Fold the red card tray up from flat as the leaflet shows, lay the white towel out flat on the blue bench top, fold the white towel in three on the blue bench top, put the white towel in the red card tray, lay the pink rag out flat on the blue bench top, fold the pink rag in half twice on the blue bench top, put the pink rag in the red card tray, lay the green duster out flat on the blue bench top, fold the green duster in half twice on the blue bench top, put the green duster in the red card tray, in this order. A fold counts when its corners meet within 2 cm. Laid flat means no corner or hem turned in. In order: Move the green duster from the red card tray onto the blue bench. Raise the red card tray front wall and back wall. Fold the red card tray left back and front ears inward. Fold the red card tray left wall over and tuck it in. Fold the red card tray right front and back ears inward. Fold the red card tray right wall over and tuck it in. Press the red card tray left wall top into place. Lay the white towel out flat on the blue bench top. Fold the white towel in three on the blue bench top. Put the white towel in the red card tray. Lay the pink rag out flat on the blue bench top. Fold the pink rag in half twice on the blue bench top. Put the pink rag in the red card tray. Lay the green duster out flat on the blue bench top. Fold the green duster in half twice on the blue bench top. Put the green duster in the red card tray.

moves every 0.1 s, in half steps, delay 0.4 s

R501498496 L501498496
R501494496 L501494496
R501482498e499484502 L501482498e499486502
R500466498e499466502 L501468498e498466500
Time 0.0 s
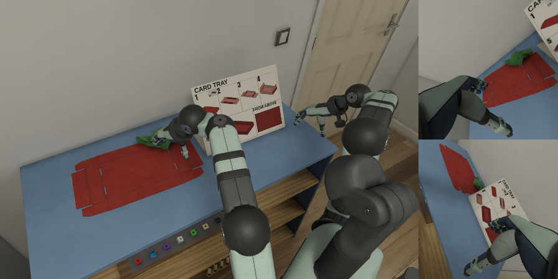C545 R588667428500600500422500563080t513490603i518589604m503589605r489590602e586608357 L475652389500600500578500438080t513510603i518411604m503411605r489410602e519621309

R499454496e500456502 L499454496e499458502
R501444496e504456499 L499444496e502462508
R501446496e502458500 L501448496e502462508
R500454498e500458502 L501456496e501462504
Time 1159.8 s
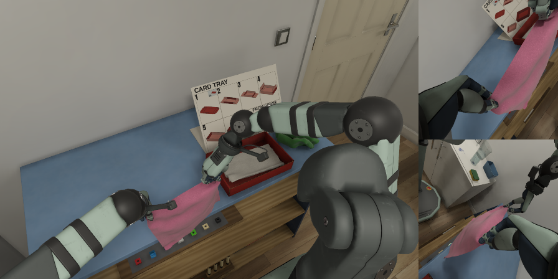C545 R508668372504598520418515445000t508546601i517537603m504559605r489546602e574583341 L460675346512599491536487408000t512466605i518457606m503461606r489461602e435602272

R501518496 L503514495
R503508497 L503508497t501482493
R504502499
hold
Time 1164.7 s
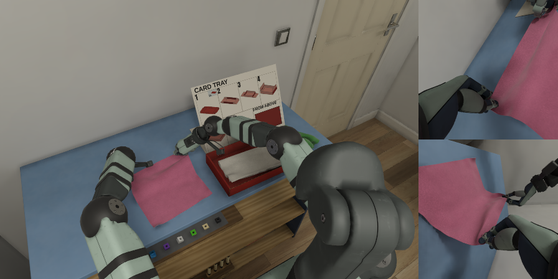C545 R478703429485589544410507456000t508546601i517537604m504559605r489546602e551629373 L431706400505599490537489408000t513466605i519457606m503461606r489461602e446630316

R520500466488502495500 L521502462514500505500
R521502468488500495500 L519504460514500507500
R521504468488500495500 L519502462514500505500
R519504468490502494500 L520502464514502505500
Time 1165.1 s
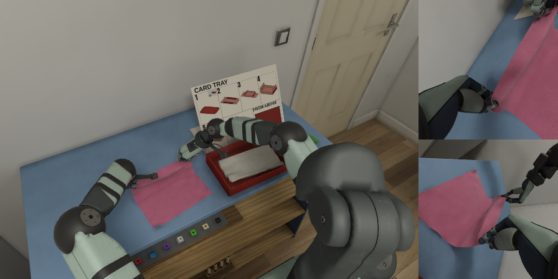C545 R482704422489593536411507456000t508546601i517537603m504559605r489546602e553624372 L435707393501600498537498407000t513466605i519457606m503461606r489461602e439625307

R511500479 L513500478
L504500491502500501500
hold
hold
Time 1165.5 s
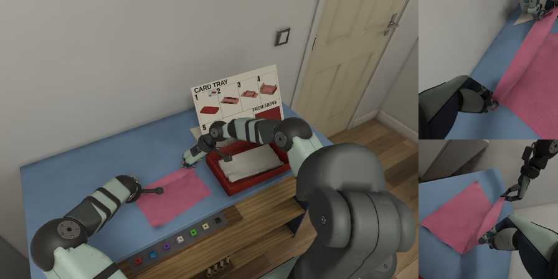C545 R487705414493596528410507456000t508547601i517537603m504559605r489546602e554620371 L439708385497600509537510408000t513466605i519457606m503461606r489461602e434623300

hold
hold
R503498497
R504498501500498500500 L506496499500498500500
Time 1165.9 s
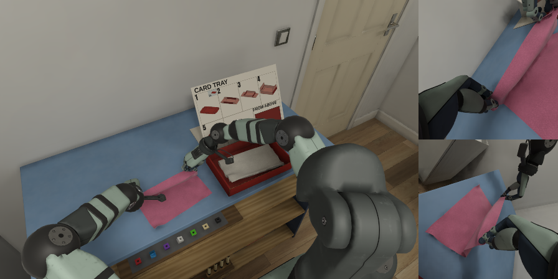C545 R487705413495596527410507457000t508547601i517537603m504559605r489546602e554619371 L439708384496599512537512408000t513466605i519457606m503461606r489461602e433623299

R508498508500494500500 L511490501500494500500e504502509
R511500512500490500500 L515486502500492500500
R511500512500490500500 L515488502500490500500
R509500512500492500500 L515488502500490500500
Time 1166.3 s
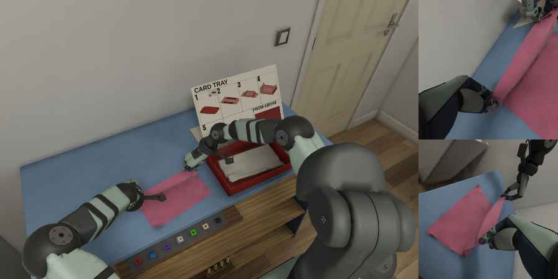C545 R487705413495596527410507456000t508547601i517537603m504559605r489546602e554620371 L440708384496599511537512408000t513466605i519457606m503461606r489461602e433623299

R511498512500492500500 L515486502500490500500
R508498506500492500500 L511488501
L504494501500496502500
hold
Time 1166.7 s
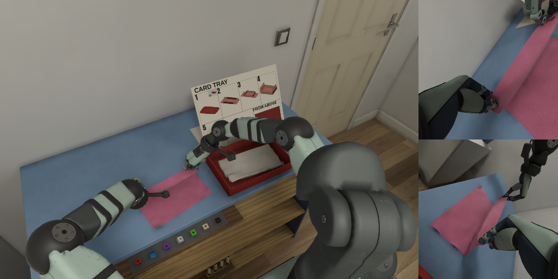C545 R489705416493596526413507451000t508547601i517536603m504559605r489546602e555623373 L442706384495599511543512410000t513466605i519457606m503461606r489461602e436622302

R501498498 L500498498500500500500
L501498496
hold
hold
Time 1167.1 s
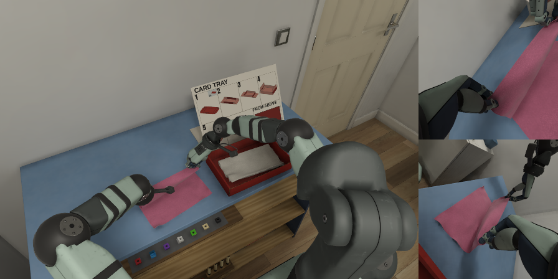C545 R490705417492596526416507447000t508547601i517536603m504559605r489546602e556624374 L444704385494599511547513412000t513466605i519457606m503461606r489461602e437621304

hold
R504496493 L502500493502498500500
R505494488500498500500 L505502488502496501500
R505492488500496502500 L508502483502496501500
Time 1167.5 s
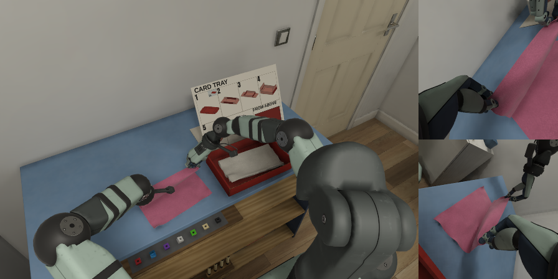C545 R490705417492596526416507447000t508547601i517536603m504559605r489546602e556624374 L444704385494599511546512412000t513466605i519457606m503461606r489461602e437621303

R505492488500496502500 L509502485502496501500
R508492490500496500500 L507502488502496501500
R508494490 L507504488502496501500
R511502487500498500500 L508508483503496503500
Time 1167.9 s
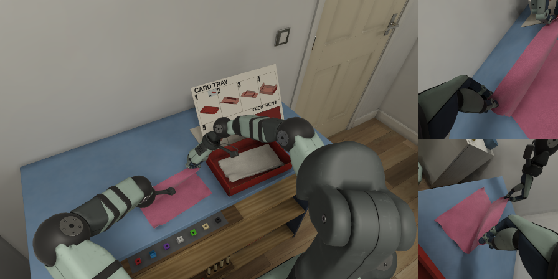C545 R490704416491596526416507446000t508547601i517536603m504559605r489546602e556623374 L445705383494599512548514413000t513466605i519457606m503461606r489461602e437621303

R513510484 L512512483505496503500
R515514484502498501500 L514512482505496503500
R516514483 L514512482
R516512483 L513512484503498503500
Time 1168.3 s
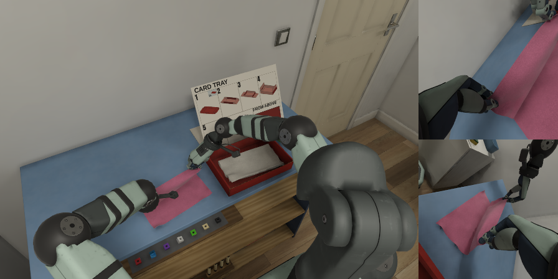C545 R492704414490596525417507444000t508547601i517537603m504559605r489546602e557620373 L446706381492599514551516415000t513466605i519457606m503461606r489461602e438621303

R515512484502498500500 L513512484505496503500
R513514484502498501500 L511514487505496503500
R511516487502498501500e508506506 L509516487505496503500
R510520489502498501500 L509518487505496503500
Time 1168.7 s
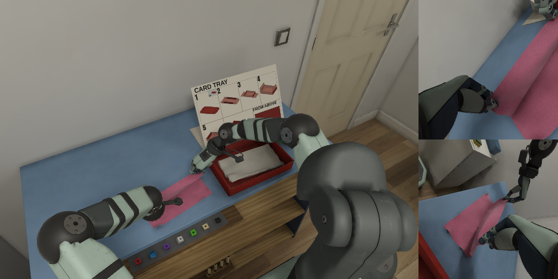C545 R495707410490596526418507443000t508547601i517537603m504559605r489546602e558619372 L449709378490598517552520417000t513466605i519457606m503461606r489461602e438622305

R510522489502498501500 L509518485505498503500
R509522487502498501500 L509518485505498505500
R509520485502498501500 L509518487505496505500
R510522489 L507518488505496503500
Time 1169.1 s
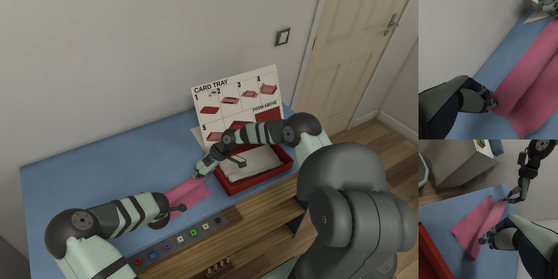C545 R497711408488595528419507442000t508547601i517537603m504559605r489546602e559618373 L451712375487597520554524419000t513466605i519457606m503461606r489461602e440624308

R510522491500498500500 L507518488505498503500
R508522492500498500500 L507518488503498503500
R508520492500498500500 L508516490503498503500
R507510494
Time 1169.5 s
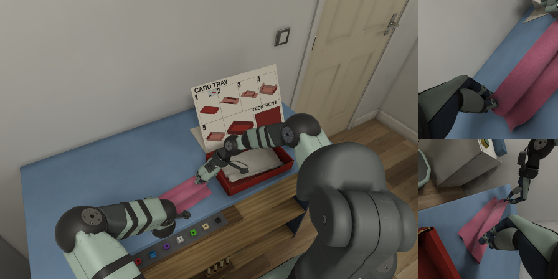C545 R498716406487595529420507441000t508547601i517537603m504559605r489546602e558620373 L452717373484596523555528422000t513466605i519457606m503461606r489461602e442627311

R503502497 L503502495
hold
hold
R493480506500502500500 L495482505497502497500e485490483
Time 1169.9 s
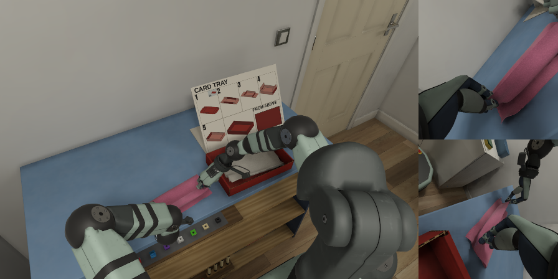C545 R500720405486595528420507440000t508547601i517537604m504559605r489546602e558622374 L453720371482595525555531423000t513466605i519457606m503461606r489461602e444631314

R487464514500506500500 L490464511495504495500
R485458516502506500500 L490458511493504496500
R487460514500506500500 L493460512492504494500
R484460518500508500500 L486460520492504494500
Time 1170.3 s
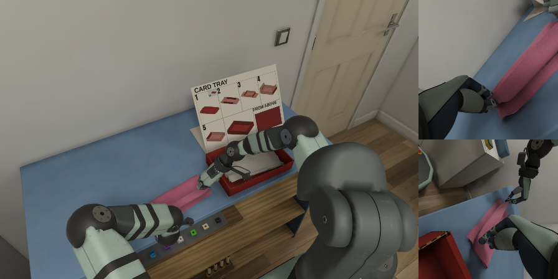C545 R499719405487595528420506440000t508547601i517537604m504559605r489546602e558621374 L453719372483595524555530422000t513466605i519457606m503461606r489461602e442630313

R479462522500510500500 L480460526490502494500
R475462525500510500500 L478458526490502494500
R476462529500508502500 L478458526492502494500
R477468531502510501500 L474466529495502495500
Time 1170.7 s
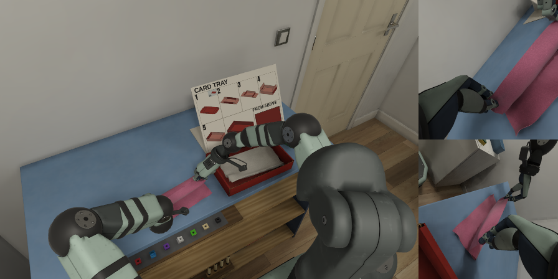C545 R496710409488595529417507445000t508547601i517537603m504559605r489546602e558618372 L451710375488597519554523419000t513466605i519457606m503461606r489461602e440623307

R473476532502512501500 L473474533495504497500
R469480534502510501500 L473478533495504497500
R468482537502510501500 L473482533495502497500
R469490534502510501500 L475492533495500497500
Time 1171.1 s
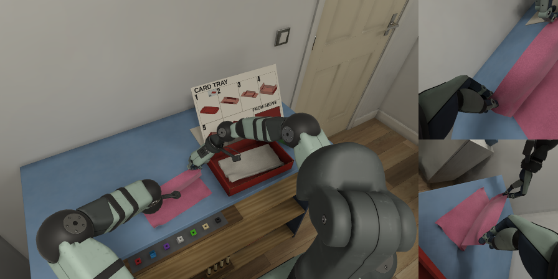C545 R490702416490595531413507451000t508547601i517537603m504559605r489546602e557618372 L445702382492599513554515417000t513466605i519457606m503461606r489461602e439619304

R472500530502508501500 L477502531495500497500
R474506527502506501500 L477506531493500496500
R476508527504506501500 L476506529493500496500
R483510523 L483510521
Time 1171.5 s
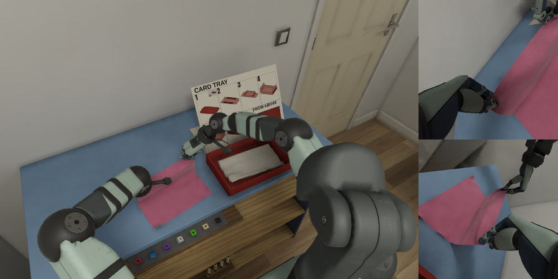C545 R483699424492594532409506458000t508547601i517537603m504559605r489546602e554625373 L439699390495599509553511416000t513466605i519457606m503461606r489461602e440620305

R489514515 L489514513
R492516510 L492516510
R495514505 L495512512
R507510494498498500500 L504510499502500501500e497518505
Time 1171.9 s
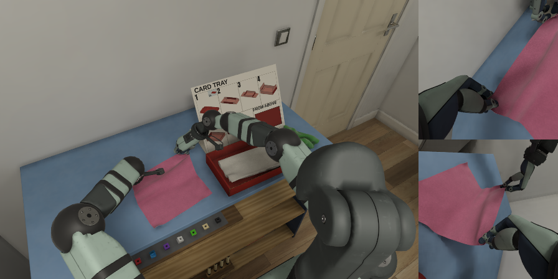C545 R478701431493594534408507462000t508547601i517536603m504559605r489546602e549636374 L434701396497600505553505415000t513466605i519457606m503461606r489461602e442623310

R516504482 L515508484505500503500
R520500474498496499500 L519504477505500503500
R524500471498496499500 L520500474505500503500
R522502472498496499500 L518502475505500503500
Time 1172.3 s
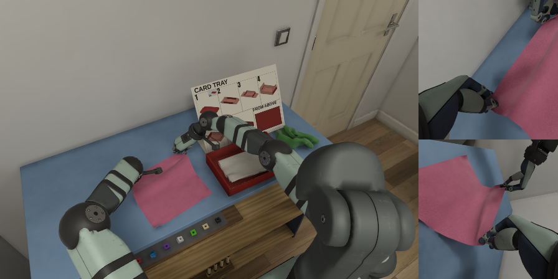C545 R476705433493594534408506462000t508547601i517536603m504559605r489546602e548643375 L433705398497600505553506415000t513466605i519457606m503461606r489461602e442626311

R520502472498494499500 L519504477505500503500
R520502474496494499500 L515502478
R520500474496494499500 L516498480
R519498477495492497500 L519498479
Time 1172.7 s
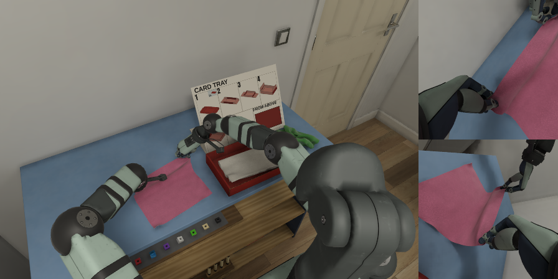C545 R480705428493594532409507459000t508547601i517536603m504559605r489546602e551635375 L437706393495599509552510415000t513466605i519457606m503461606r489461602e440625308

R519498477495492497500 L521500476
R519496477495492497500 L519500477
R519496477498494499500 L517498477
R515498484498496499500 L511498485
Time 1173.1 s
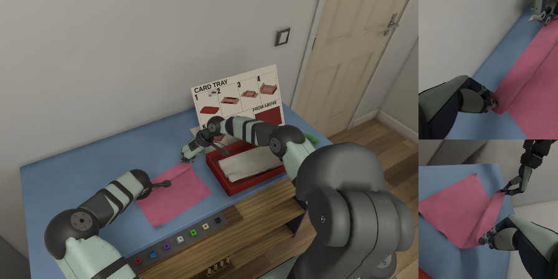C545 R484706423492596529411507454000t508547601i517536603m504559605r489546602e553630375 L440706389494599510552512416000t513466605i519457606m503461606r489461602e439623307

R506498492 L504498493
hold
hold
hold
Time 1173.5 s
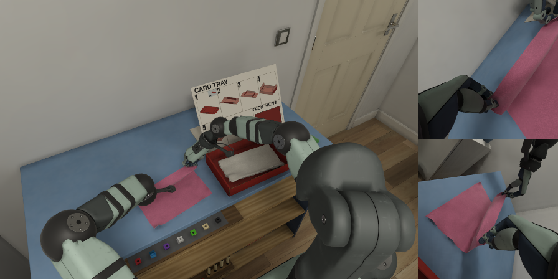C545 R488705419492596526414507450000t508547601i517536603m504559605r489546602e555626374 L444706385494599510552512416000t513466605i519457606m503461606r489461602e439622305

hold
R503496495
hold
hold
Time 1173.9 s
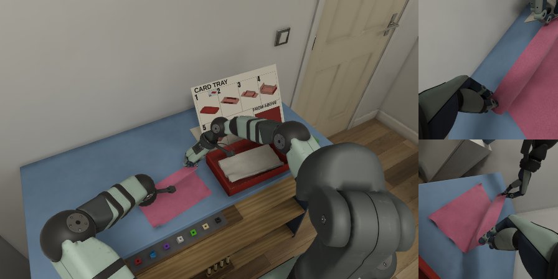C545 R488706419493596525414507450000t508547601i517536603m504559605r489546602e555627374 L444706385494599510552512416000t513466605i519457606m503461606r489461602e439622305

hold
R506506492502498500500 L506506490502498501500
R511512485502496501500 L511512485505498503500
R514512482500496502500 L512512483505498503500
R515512484500496500500 L510512483505498503500
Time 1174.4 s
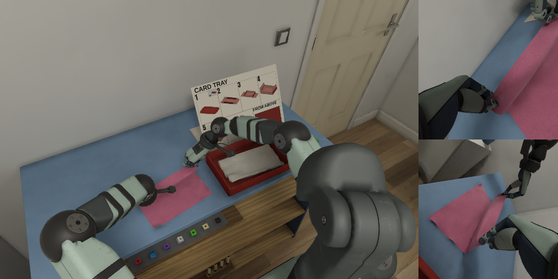C545 R488705418493596525414507450000t508547601i517536603m504559605r489546602e555626374 L444706385494599510552512416000t513466605i519457606m503461606r489461602e439622305

R511514485500496500500 L511514485
R509514485500496500500 L511514485503498503500
R511514485500496500500 L509514485505498503500
R513512484502496501500 L511512485504498501500e495516505
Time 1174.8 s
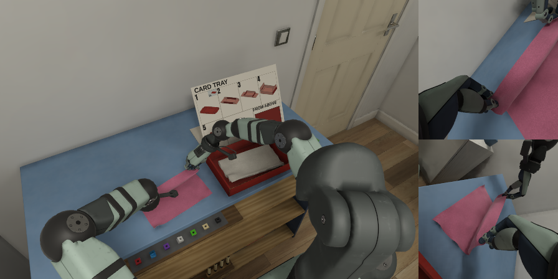C545 R490708416491596526415507448000t508547601i517536603m504559605r489546602e555625374 L445708382492599513553515417000t513466605i519457606m503461606r489461602e438623306

R513512486 L511512485502498501500
R511510487502498501500 L513512484503498503500
R511512487502496501500 L511514487505498505500
R512512489 L512512489
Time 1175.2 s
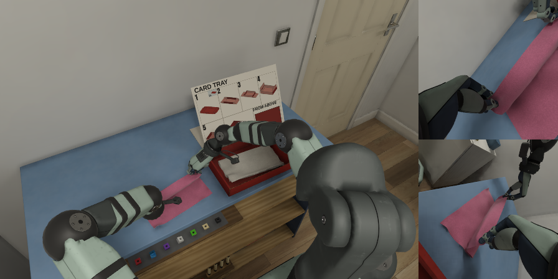C545 R492711413491596526417507445000t508547601i517536603m504559605r489546602e555624374 L447712379490598516554519418000t513466605i519457606m503461606r489461602e438625306

R512512489502498501500 L511514487505498503500
R511514487502496501500 L511516485505498505500
R511514487502496501500 L511514485505498505500
R511516487502496501500 L509512487505498503500
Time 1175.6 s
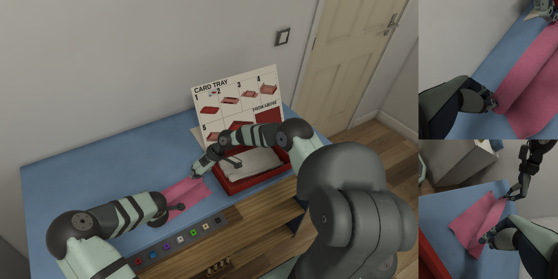C545 R494714411489595528418507443000t508547601i517536603m504559605r489546602e556623374 L449715377488597519555522419000t513466605i519457606m503461606r489461602e439627308

R510516489 L509512487505498503500
R510516489500498500500 L509514485505498503500
R509514487500498500500 L509514487503498503500
R509512487500498500500 L509512487503498503500
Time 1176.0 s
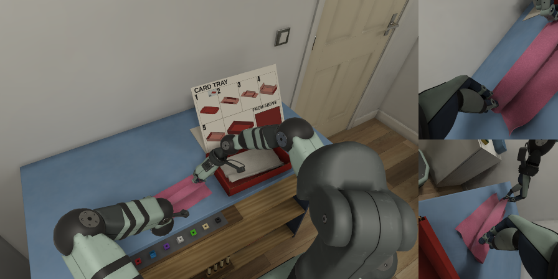C545 R496718409487595529419507442000t508547601i517536603m504559605r489546602e556623374 L451718374485596522555527421000t513466605i519457606m503461606r489461602e440630311

hold
hold
L501500498
hold
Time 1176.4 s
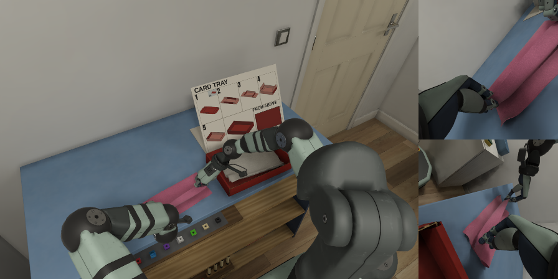C545 R498721406486595529420507440000t508547601i517536603m504559605r489546602e556624374 L453721372482595524556530422000t513466605i519457606m503461606r489461602e442633314

hold
hold
R503504495502500501500 L503500495502500501500
R506508492 L504504493
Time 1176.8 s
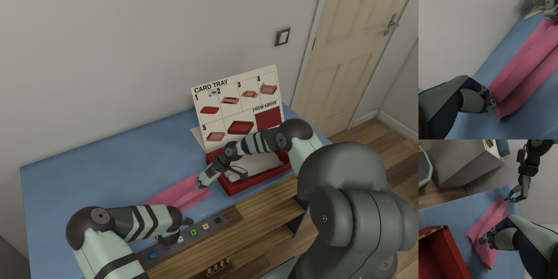C545 R498722406486595529420507440000t508547601i517536603m504559605r489546602e556624374 L453722372482595525556531423000t513466605i519457606m503461606r489461602e443633314

R508510492503500503500 L504508493505500503500
R509508494505500503500 L505508495
R508504498t505497502i500502501m500498500r500501500 L503504497
R507498502t504490503i501508502m500492500
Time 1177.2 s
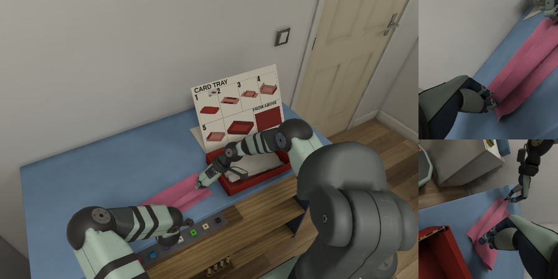C545 R498723406486594530420507440000t508547601i517536603m504559605r489546602e555624374 L454723371482595526556532423000t513466605i519457606m503461606r489461602e443634315

R507498504t504482503i501513502r500505500
R509498504t505484503i501511502m500489500r500501500
R509500504t506478504i500511500m500496500r500504500
R509500504t507478506i501517503m500496500r500500499
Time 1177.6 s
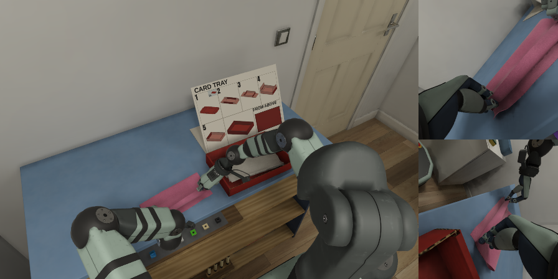C545 R500724405484594531420507440000t508547601i517538604m504557605r489546602e556624374 L454724371481594528555534424000t513466605i519457606m503461606r489461602e444636316

R509498504500500500500t508472506i500523503m500501499r500504500
R507498504t510465506i500529503m500505499r500506500
R505498503t512464502i499528500m500510499r500510500
Rt500492500i500506501m500508500
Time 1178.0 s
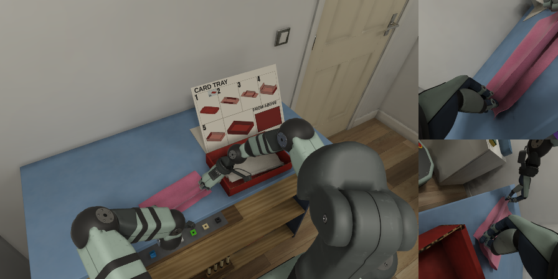C545 R501724406484594531420507440000t508544599i517538601m503551606r489550602e557625375 L454724371481594528555534424000t513466605i519457606m503461606r489461602e444636316

Rt496506499i500495501
Rt495512500i501490501
hold
Rt499504500
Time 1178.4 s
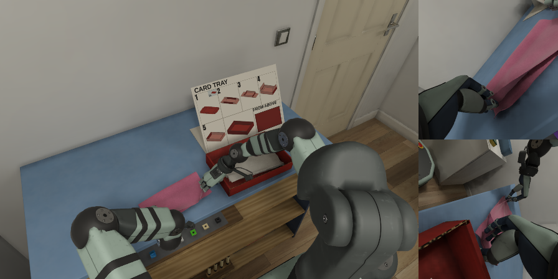C545 R502724408484594531420507440044t518507605i517569604m503558605r489558602e558625375 L454724371480594528555534424000t513466605i519457606m503461606r489461602e443636316

Ri500499500
hold
R501498498t500502500i500498500m500498500r500498500
R506496500t500501500i499500500m500500501r500495500
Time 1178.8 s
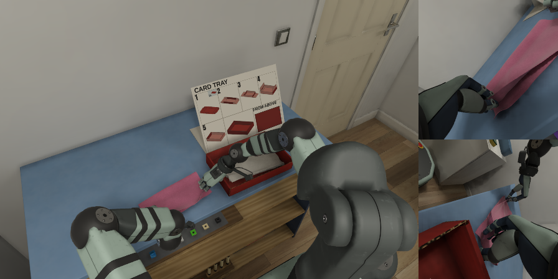C545 R502724408484594531420507440027t513519605i518559605m503559605r489560602e558625375 L454724371481594528555534424000t513466605i519457606m503461606r489461602e443636316

R509494502t500506499i500498500m500499500r500495500
R511492501t500502500m500498500r500499500
R513490501t500504500i500496500m500495500r500498500
R515488500t500503500i500496500m500495500r500496500
R513488501t500504500i500496500m500495500
R511490501t500501500m500498500
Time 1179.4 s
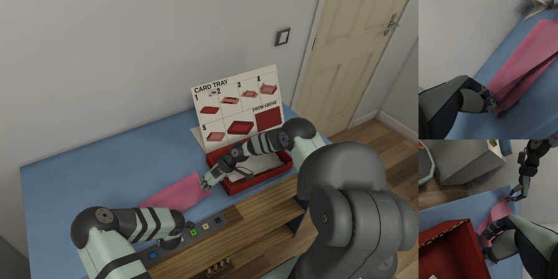C545 R503723408484594531420507440023t513523604i518558605m503559605r489555602e558624375 L454724371481594528555534424000t513466605i519457606m503461606r489461602e443636316

R508492500t500503499m500499499r500496500
R508492498t500508498i500496499m500498499r500496500
R506492499
R504494499m500498500r500502500
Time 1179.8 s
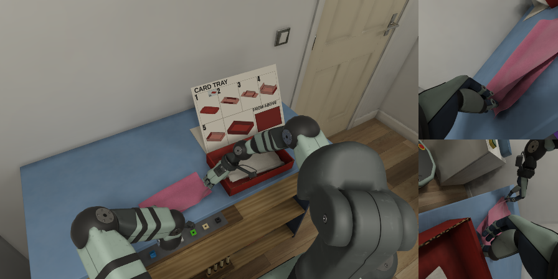C545 R506721409484594531420507440014t513526604i518554605m503553605r489552602e560622375 L454724371481594528555534424000t513466605i519457606m503461606r489461602e443636316

Ri500498499m500498500
Rt500494502i500501501m500500501
Rt500497501i500501501m500501500
R499490496t500493502i500503502m500502501r500501500 L501498496t501483494i497511496
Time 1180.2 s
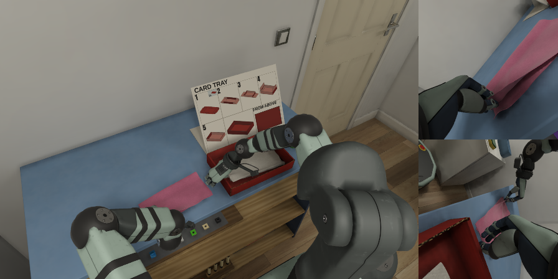C545 R507720409484594531420507440005t513533603i518550604m504551604r489548602e561621375 L454724371481594528555534424000t513466605i519457606m503461606r489461602e443636316

R497472495i500501500 L504498491498500499500t500490496i498505497m500500498r500496500
R493454496498500499500t500495501i500503500m500503500r500503500 L505498488493500496500t500495498i499503499m500498499r500497500
R483444498491500496500t500496500i500503500m500503500r500503500 L505498488490500492500t500501499i500494501m500493499r500493500
R472442503486500493500t500498500i500502500m500502500 L506496490490500492500t500497499i500499500m500496500r500497500
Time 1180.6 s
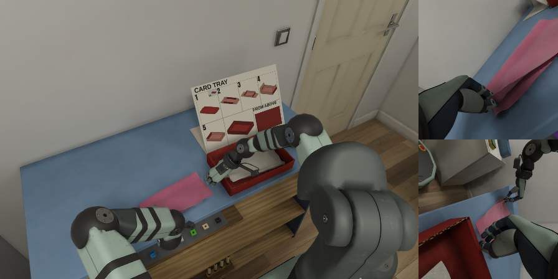C545 R507720409484594531420507440007t513531604i518550605m504551605r489551602e561621375 L454724371481594528555534424000t513466605i519457606m503461606r489461602e443636316

R463442507483500492500t500496500i500504500m500504500r500504500 L506494492490500492500t501500499i500496499m500494500r500495500
R458444506482502494500t500498500i500502500m500502500r500502500 L506494492490500492500t501499499i500496499m500498500r500498500
R461454501481502497500t500495500i500505500m500505500r500505500 L504494493490500494500t501503499i500491499m500495500r500495500
R466464496483500496500t500498500i500501500m500501500r500501500 L506494492493500496500t500501499i500496498m500499500r500498500
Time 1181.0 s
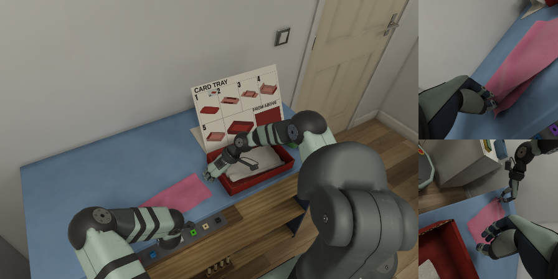C545 R504709409486595527420506440016t513525605i518554605m503554605r489554602e561616373 L455724369484596522556527422000t512467605i518456606m503457605r489457602e442633314

R474476494486500495500t500495500i500504500m500504500r500504500 L507496494t500505500i500496500m500496500r500496500
R483486492493500496500t500493500i500507500m500506500r500506500 Lt500507501i500496501m500494501r500494500
R492494494 Lt500510501i500492501m500490500r500491500
R499498496500500500500i500504500 Lt500512500i500490500m500489500r500489500
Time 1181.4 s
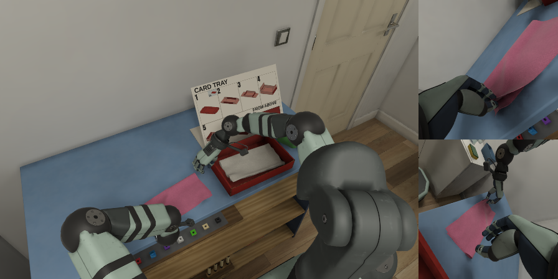C545 R496699410491599513420501440023t513522605i518557605m503558605r489558602e560621374 L456723367489598515558519420003t513468604i518451605m503453605r489453602e441631312

Lt500512500i500490500m500489500r500490500
Lr500492500
hold
hold
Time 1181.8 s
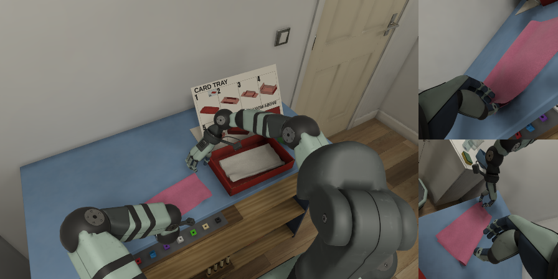C545 R492696409493599509420500440035t513516605i518564605m503563605r489564602e559623375 L456723367490598514558517420018t513475605i518445605m503445605r489445602e441631312

Li500499500
hold
L501498498
L499480496500504500500
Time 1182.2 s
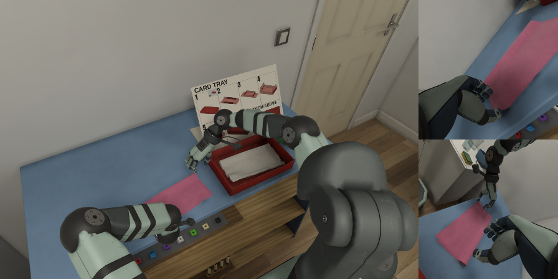C545 R493696409493599509420500440037t513515605i518564605m503564605r489564602e559623375 L456723367490598514558518420036t513485604i518437605m503436605r489436602e441631312

L494458493500508500500
L487450491500514500500e465472449
L485456489498524499500
L481460488498528499500
L476464487500530498500
